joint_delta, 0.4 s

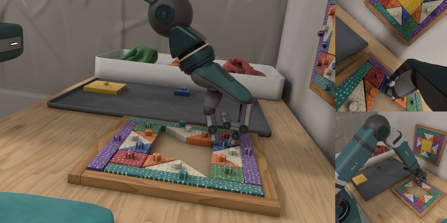R joints 9 41 106 -5 -1, 649 -79 824, 2 -2 -100, 99 -14 2, 4, tips 15 33 125, 16 60 126, 6 44 74. Torso joints 591. Base. Camera 586 -661 1033, -7 96 -28, 99 10 9

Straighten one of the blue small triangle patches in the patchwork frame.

R500501500500500496t501507498i501495498m500500497 B500500500
